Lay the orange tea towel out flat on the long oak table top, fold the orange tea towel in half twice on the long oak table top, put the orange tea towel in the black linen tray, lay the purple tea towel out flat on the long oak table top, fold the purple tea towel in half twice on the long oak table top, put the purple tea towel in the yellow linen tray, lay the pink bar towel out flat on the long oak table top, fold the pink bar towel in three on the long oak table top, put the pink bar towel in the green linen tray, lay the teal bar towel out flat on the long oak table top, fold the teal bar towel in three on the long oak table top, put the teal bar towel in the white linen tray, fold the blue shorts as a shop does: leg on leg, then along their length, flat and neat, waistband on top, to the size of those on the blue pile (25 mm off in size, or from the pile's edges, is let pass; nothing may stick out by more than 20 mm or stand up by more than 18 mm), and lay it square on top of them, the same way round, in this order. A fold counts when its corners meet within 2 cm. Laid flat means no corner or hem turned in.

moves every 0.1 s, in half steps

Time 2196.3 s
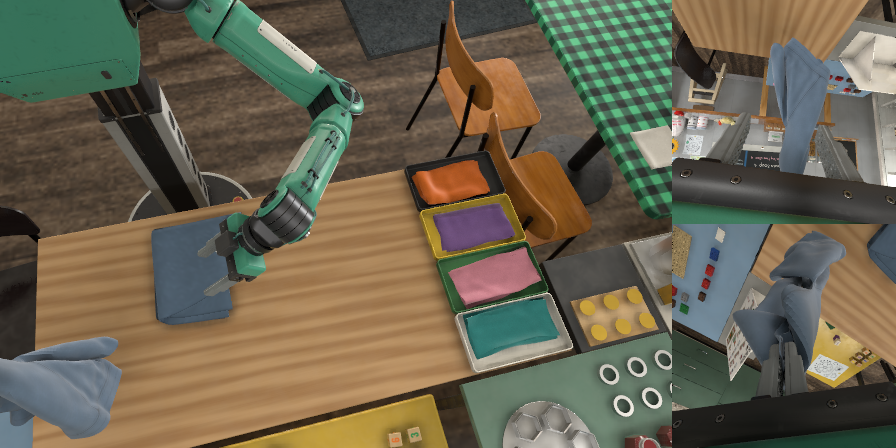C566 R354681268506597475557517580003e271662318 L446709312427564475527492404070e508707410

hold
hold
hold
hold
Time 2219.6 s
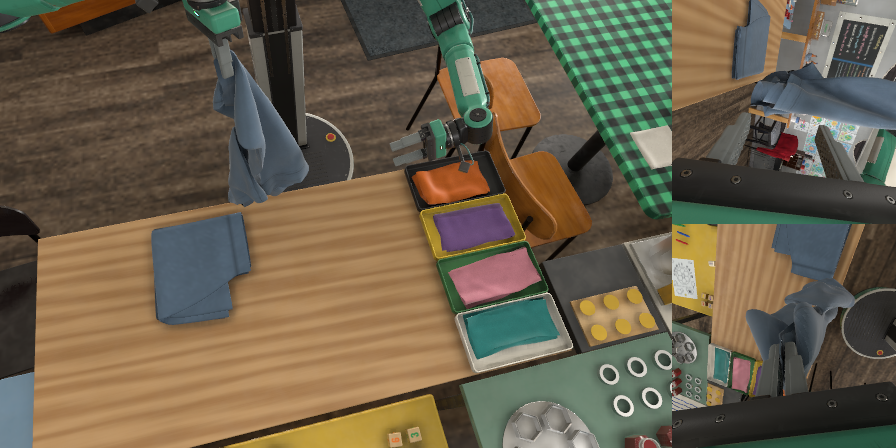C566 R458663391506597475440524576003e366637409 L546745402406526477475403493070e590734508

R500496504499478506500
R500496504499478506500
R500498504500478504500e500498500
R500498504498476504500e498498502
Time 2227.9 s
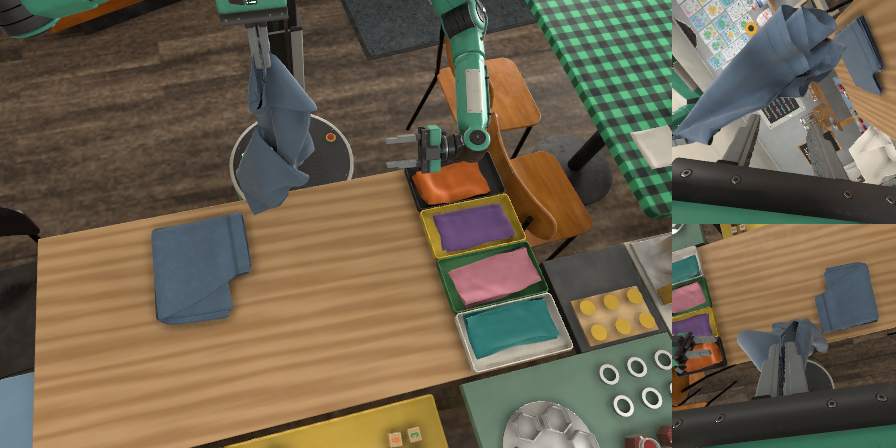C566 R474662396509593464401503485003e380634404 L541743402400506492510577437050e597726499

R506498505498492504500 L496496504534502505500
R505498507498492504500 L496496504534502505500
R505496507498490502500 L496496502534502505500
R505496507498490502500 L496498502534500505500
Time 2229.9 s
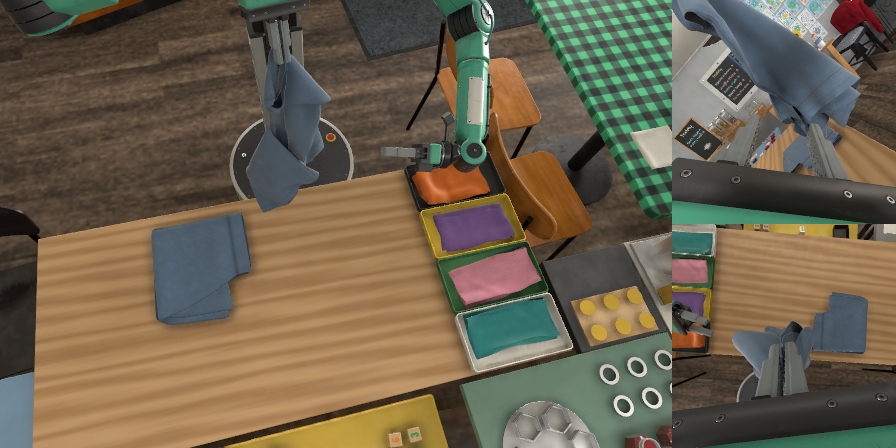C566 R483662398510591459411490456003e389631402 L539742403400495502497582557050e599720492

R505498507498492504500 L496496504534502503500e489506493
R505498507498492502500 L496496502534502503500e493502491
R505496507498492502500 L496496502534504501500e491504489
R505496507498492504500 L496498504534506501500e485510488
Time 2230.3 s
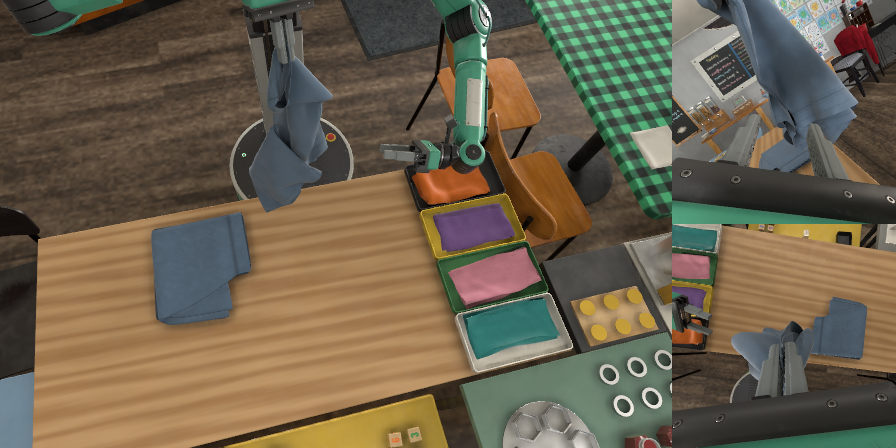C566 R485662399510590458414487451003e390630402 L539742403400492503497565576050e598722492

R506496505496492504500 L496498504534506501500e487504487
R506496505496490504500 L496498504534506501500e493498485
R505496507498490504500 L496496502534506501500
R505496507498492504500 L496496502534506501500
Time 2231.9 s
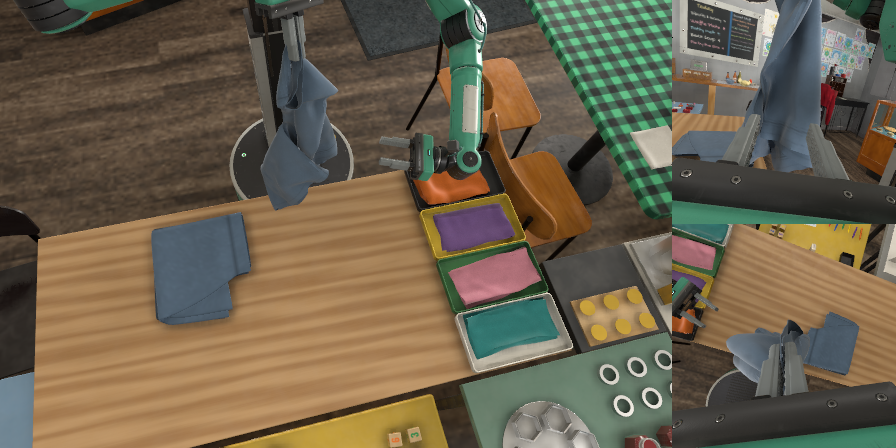C566 R490662400511588455424478439003e395629401 L537741403401486508508500600050e595723488

hold
hold
hold
L498500504
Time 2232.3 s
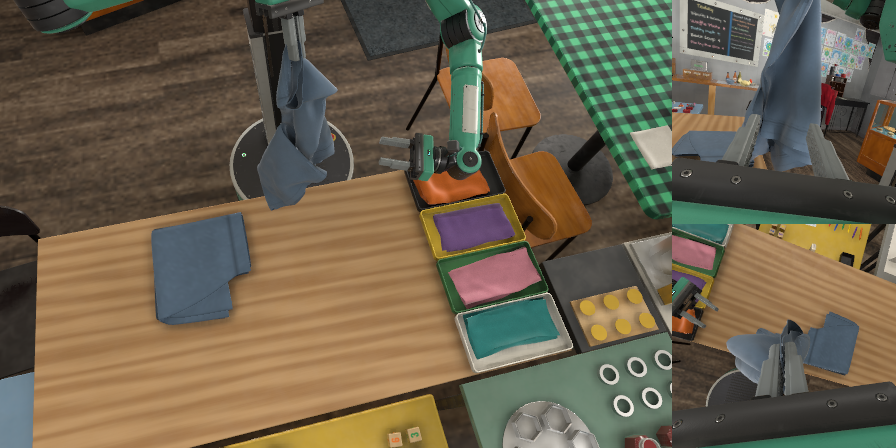C566 R490662400511588455424478439003e395629401 L537741403401486508508500600050e595723488

R498496504 L498506504
Re500506502 L498512502e495514493
Re500512504 L498518502e496524496
Re502516504 L498524502e498530496
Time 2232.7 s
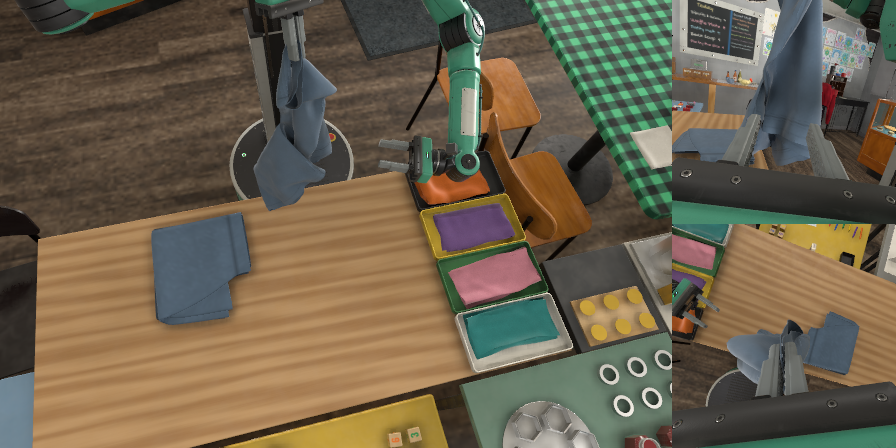C566 R489662400511588455424478439003e395630402 L537745403401486508508500600050e595726488

R498494502e502516504 L498528502e498532496
Re504520504 L498532502e497536494
Re504522504 L498536502e496538496
Re503522506 L498538502e496540496
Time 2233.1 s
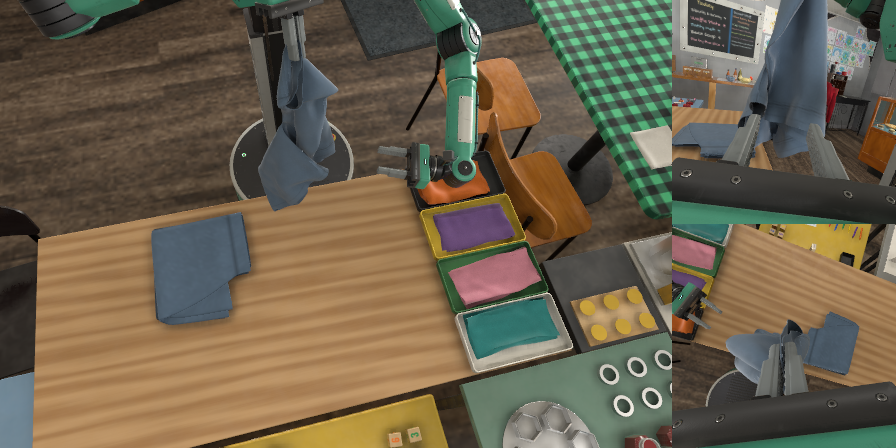C566 R490662400511588455424478439003e396633403 L537753403401486508508500600050e595733488

Re503522506 L498540502e496542496
Re505524507 L498538504e496542496
Re505522507 L498538504e496540496
Re503522506 L498536502e497536494
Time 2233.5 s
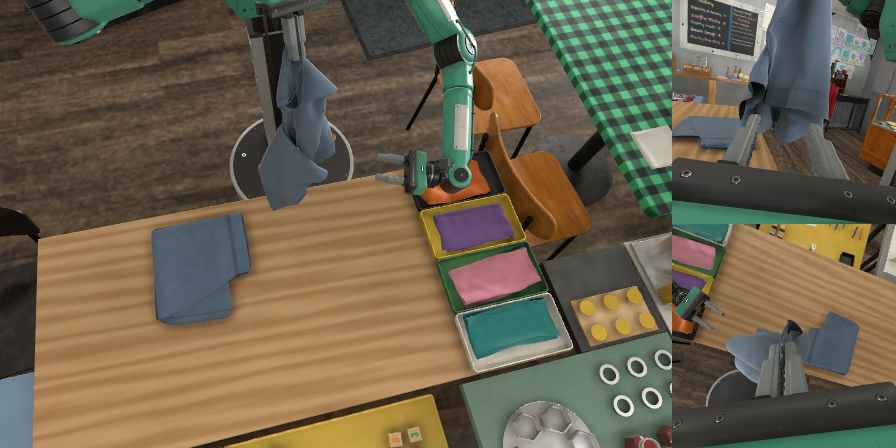C566 R490662400511588455424478439003e397638405 L537762403401486508508500600050e595742489

Re504520504 L498532502e497534494
Re504518504 L498526502e496530496
R498498504e504516502 L498522502e496524496
Re504514502 L498518502e497518494
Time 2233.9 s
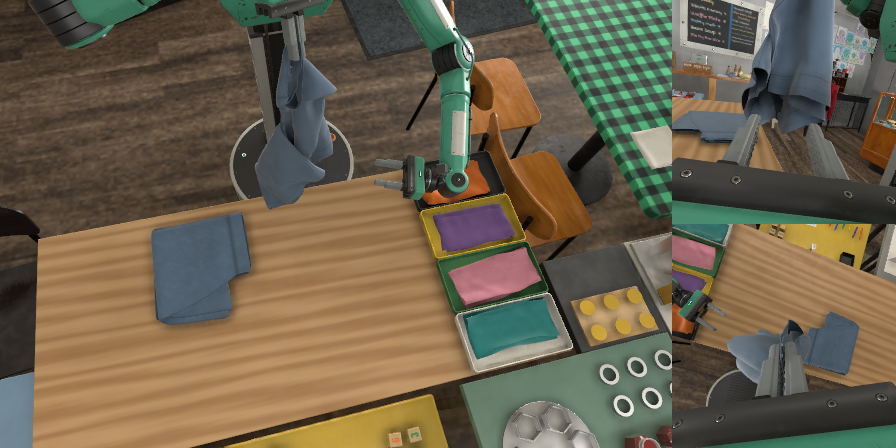C566 R490662400511588455424478439003e397641406 L537768403401486508508500600050e595749488

L500510502e497510494
hold
hold
hold
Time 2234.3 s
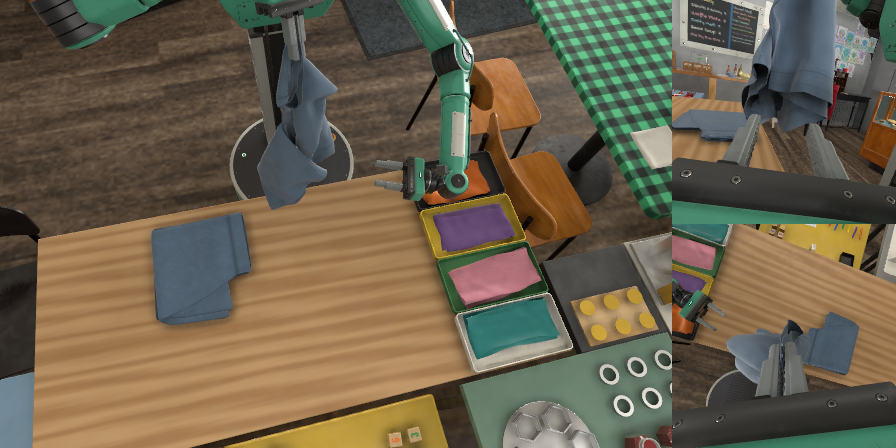C566 R490662400511588455424478439003e397642406 L537769403401486508508500600050e595750488

hold
hold
hold
hold
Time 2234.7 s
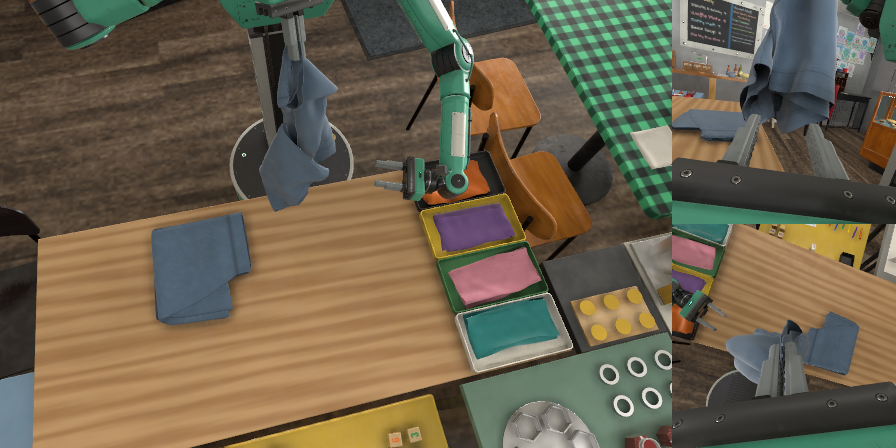C566 R490662400511588455424478439003e397642406 L537769403401486508508500600050e595750488

hold
hold
hold
hold
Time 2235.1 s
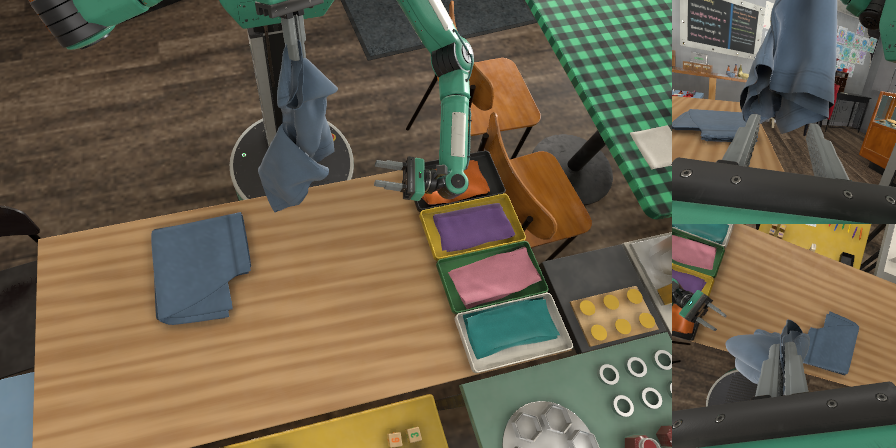C566 R490662400511588455424478439003e397642406 L537769403401486508508500600050e595750488

hold
hold
hold
hold
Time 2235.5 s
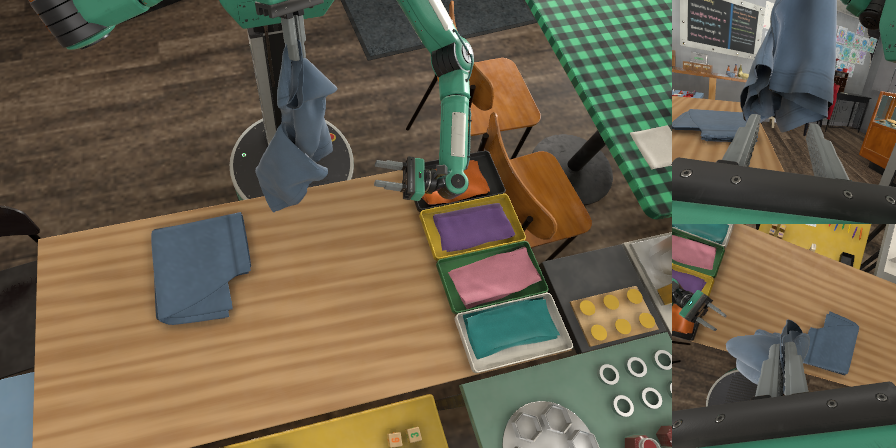C566 R490662400511588455424478439003e397642406 L537769403401486508508500600050e595750488

hold
hold
hold
hold
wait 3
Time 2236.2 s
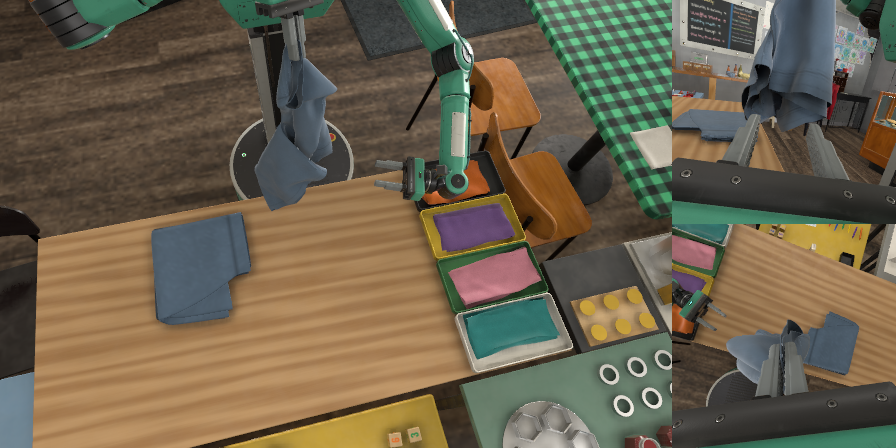C566 R490662400511588455424478439003e397642406 L537769403401486508508500600050e595750488

hold
hold
hold
hold
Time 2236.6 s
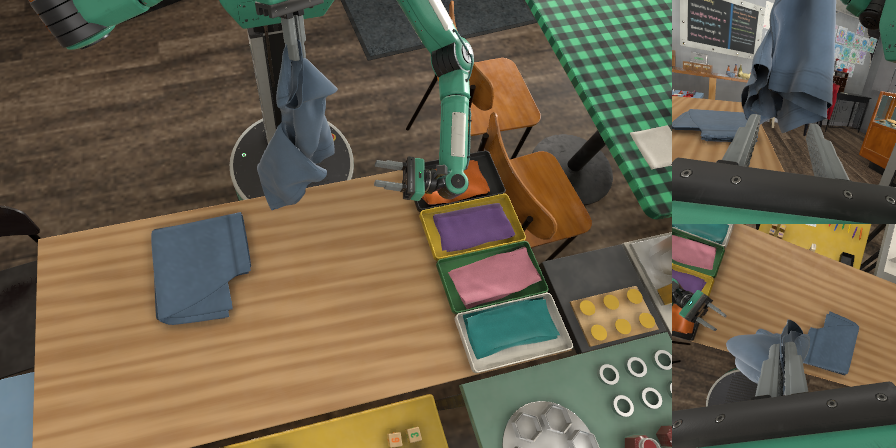C566 R490662400511588455424478439003e397642406 L537769403401486508508500600050e595750488

hold
hold
hold
hold
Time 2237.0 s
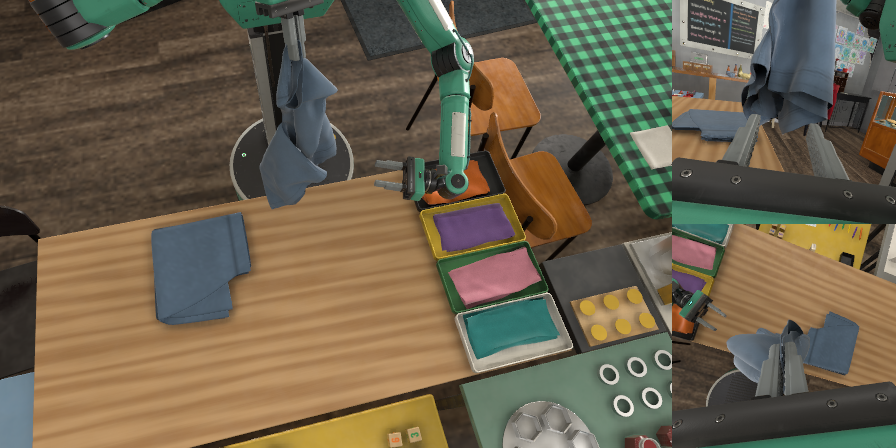C566 R490662400511588455424478439003e397642406 L537769403401486508508500600050e595750488

hold
hold
hold
hold
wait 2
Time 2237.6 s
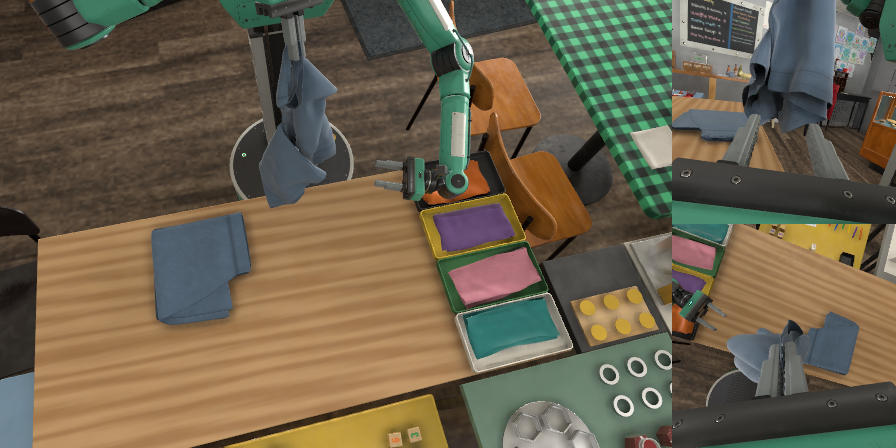C566 R490662400511588455424478439003e397642406 L537769403401486508508500600050e595750488

hold
hold
hold
hold
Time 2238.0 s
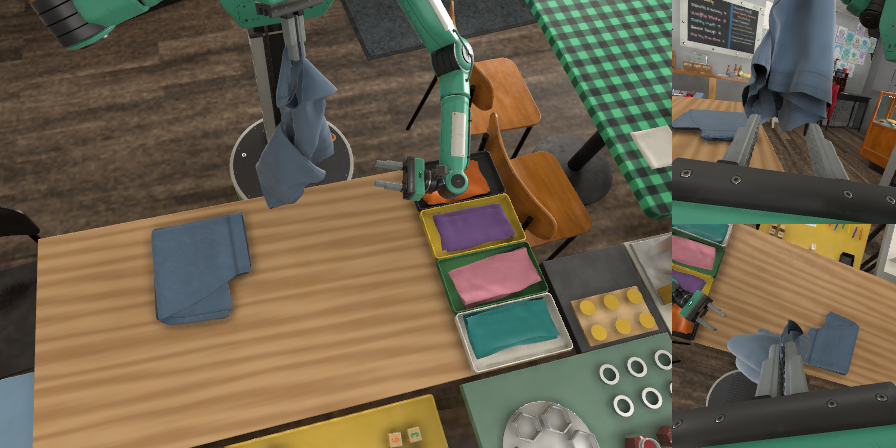C566 R490662400511588455424478439003e397642406 L537769403401486508508500600050e595750488

hold
hold
hold
hold
hold
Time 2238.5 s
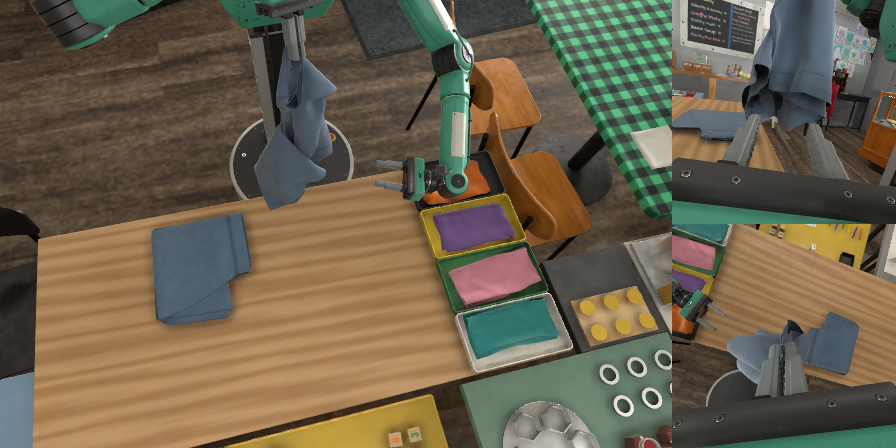C566 R490662400511588455424478439003e397642406 L537769403401486508508500600050e595750488

hold
hold
hold
hold
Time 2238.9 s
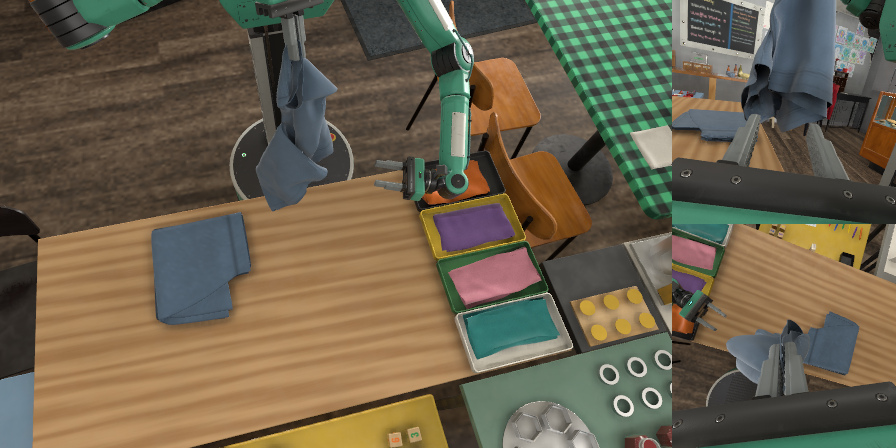C566 R490662400511588455424478439003e397642406 L537769403401486508508500600050e595750488

hold
hold
hold
hold
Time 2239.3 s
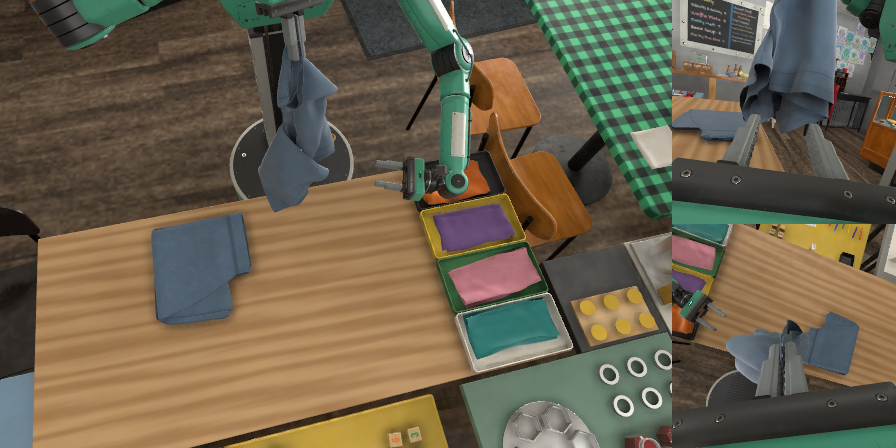C566 R490662400511588455424478439003e397642406 L537769403401486508508500600050e595750488

hold
hold
hold
hold
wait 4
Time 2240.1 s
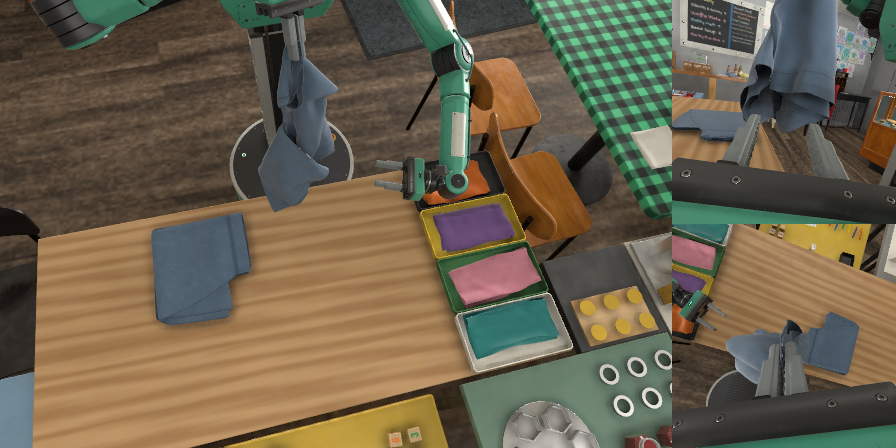C566 R490662400511588455424478439003e397642406 L537769403401486508508500600050e595750488

hold
hold
hold
hold
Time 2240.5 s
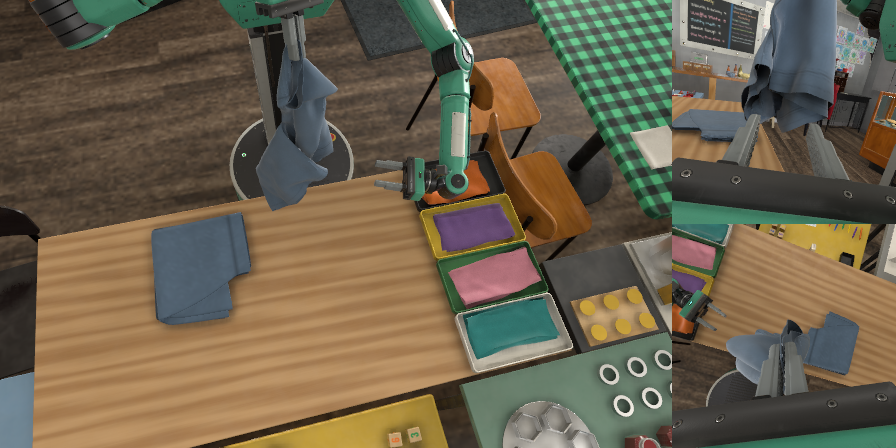C566 R490662400511588455424478439003e397642406 L537769403401486508508500600050e595750488

hold
hold
hold
hold
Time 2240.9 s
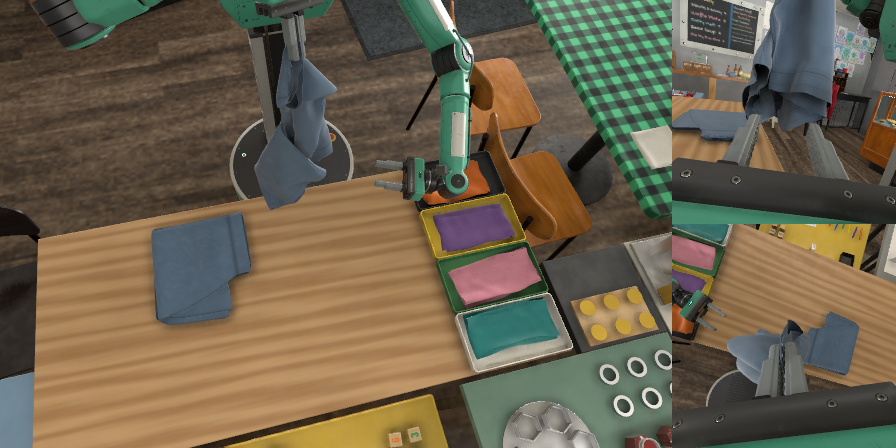C566 R490662400511588455424478439003e397642406 L537769403401486508508500600050e595750488

hold
hold
hold
hold
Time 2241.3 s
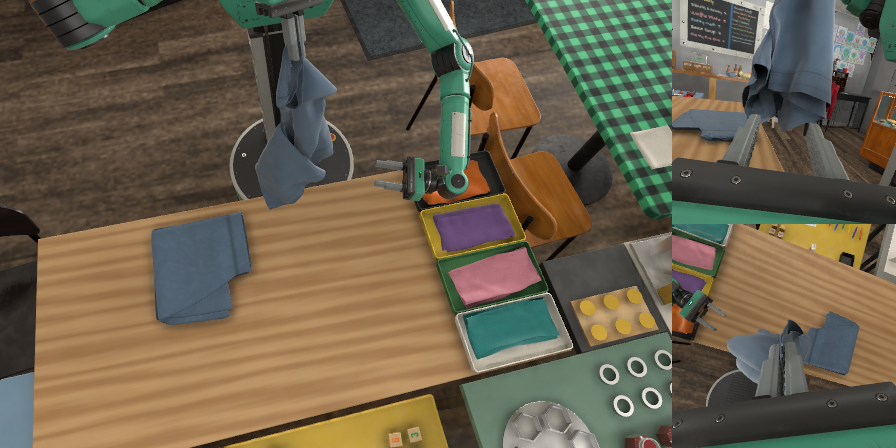C566 R490662400511588455424478439003e397642406 L537769403401486508508500600050e595750488

hold
hold
hold
hold
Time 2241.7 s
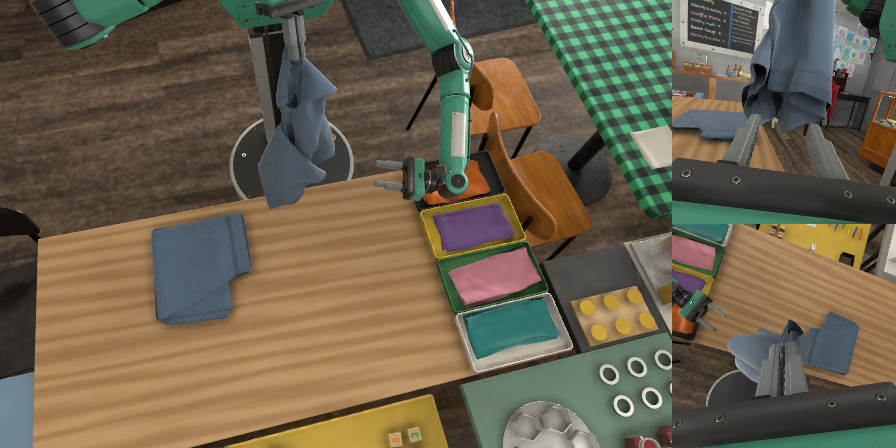C566 R490662400511588455424478439003e397642406 L537769403401486508508500600050e595750488

hold
hold
hold
hold
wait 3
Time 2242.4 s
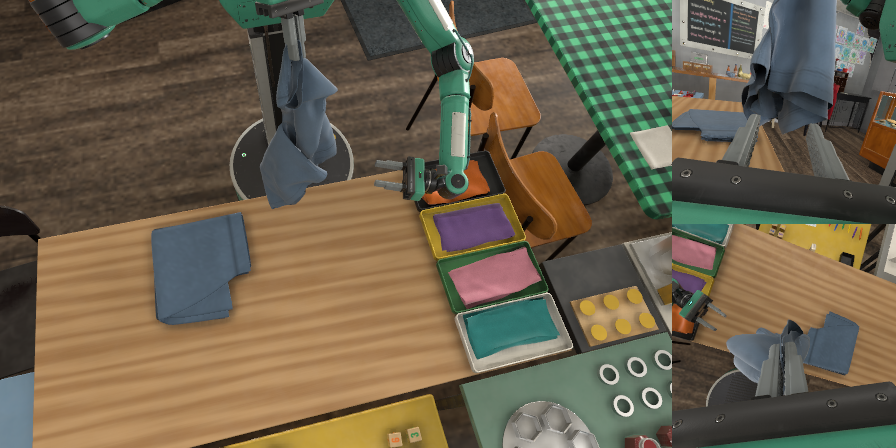C566 R490662400511588455424478439003e397642406 L537769403401486508508500600050e595750488

hold
hold
hold
hold
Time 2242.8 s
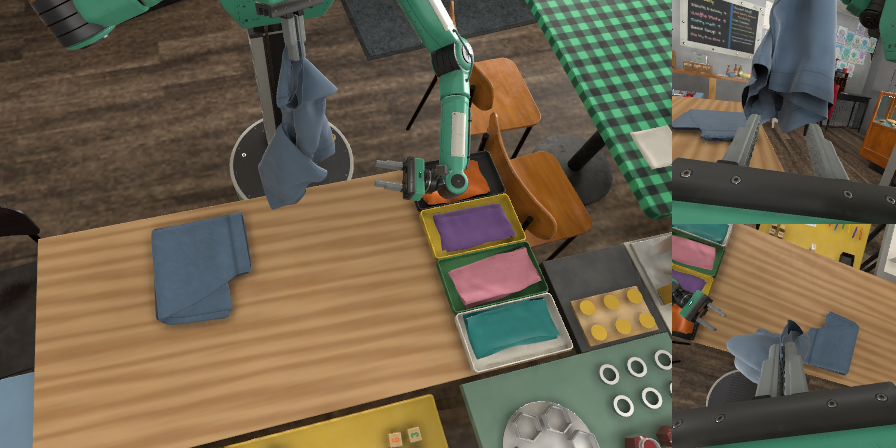C566 R490662400511588455424478439003e397642406 L537769403401486508508500600050e595750488

hold
hold
hold
hold
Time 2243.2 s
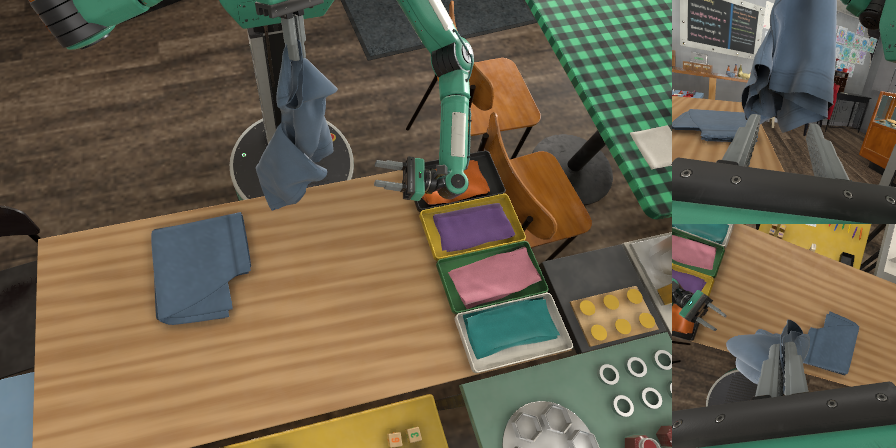C566 R490662400511588455424478439003e397642406 L537769403401486508508500600050e595750488

hold
hold
hold
hold
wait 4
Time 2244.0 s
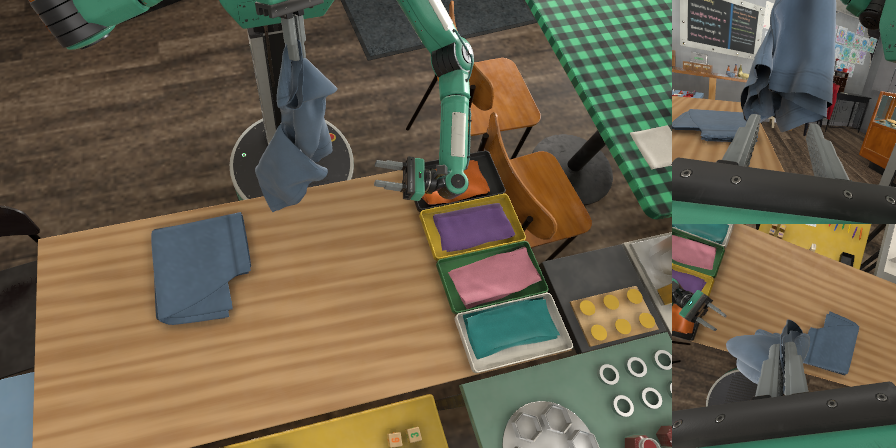C566 R490662400511588455424478439003e397642406 L537769403401486508508500600050e595750488

hold
hold
hold
hold
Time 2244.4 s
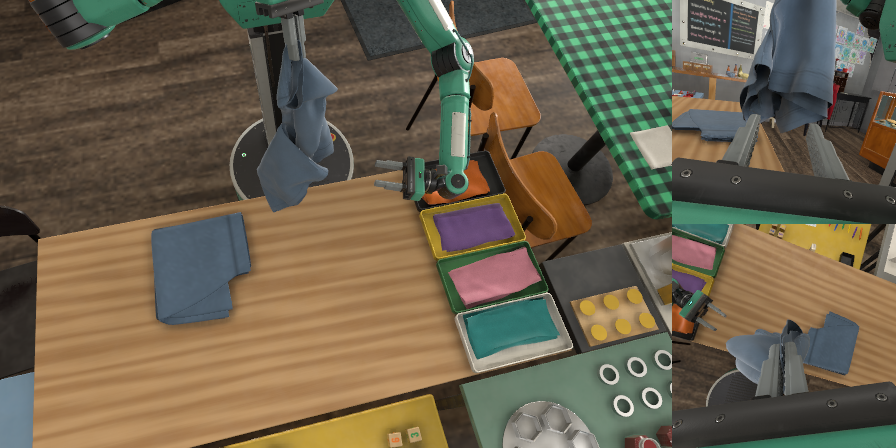C566 R490662400511588455424478439003e397642406 L537769403401486508508500600050e595750488

hold
hold
hold
hold
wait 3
